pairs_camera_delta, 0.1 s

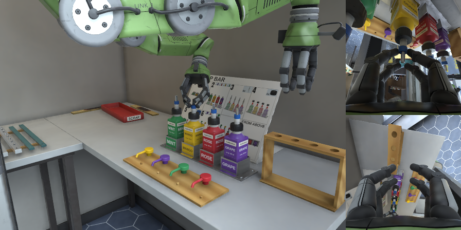R 303 -69 669, 3 96 27, -64 22 -74, 29, tips 18 -22 147, 18 22 147, -18 23 147, -18 -22 147. L 72 -47 972, -17 89 -41, 96 5 -29, 15, tips 18 14 147, 18 -17 147, -18 -12 146, -18 10 146. Base. Camera 1220, -3 -96 -27

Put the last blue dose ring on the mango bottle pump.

R: position x=+0 y=+0 z=+1 grip=+1 thumb thumb_x=+0 thumb_y=+0 thumb_z=+0 index index_x=+0 index_y=+0 index_z=+0 middle middle_x=+0 middle_y=-1 middle_z=+0 ring ring_x=+0 ring_y=+0 ring_z=+0 | L: position x=+0 y=-1 z=+0 rotation rx=-0.1 ry=+0.0 rz=+0.0 grip=-2 middle middle_x=+0 middle_y=+0 middle_z=+0 ring ring_x=+0 ring_y=+0 ring_z=+0 | base forward=+0 left=+0 turn_left=+0.0
